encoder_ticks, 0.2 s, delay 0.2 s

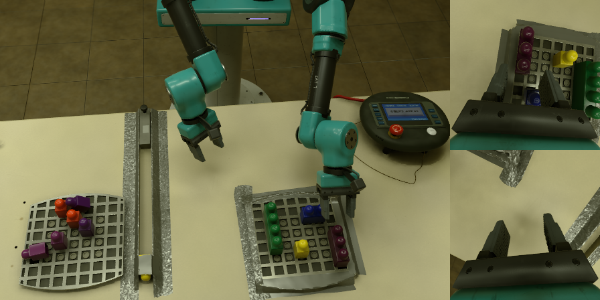R joints -14 55 81 -14 25 -19, 784 -57 121, 34 30 -89, 67 -75 0, 57. L joints 2 69 56 -65 17 50, 966 266 100, 71 4 -71, 5 -100 0, 52. Camera 1503 -39 1168, -56 2 -83, 2 100 1
1889,2677,2972,1887,2336,1826,57,2065,2832,2687,1312,2237,2618,52

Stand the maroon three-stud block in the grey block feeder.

1888,2677,2972,1888,2337,1826,57,2066,2839,2675,1319,2237,2610,52
